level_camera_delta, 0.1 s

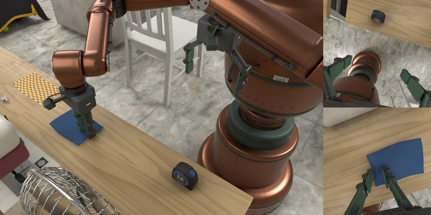R -253 694 595, -2 100 2, -75 -3 66, 29. L 134 482 585, 0 100 0, -80 0 61, 138. Camera 1466, -1 71 71, 100 1 0

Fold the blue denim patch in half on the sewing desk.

R500501500500500500500 L500500500
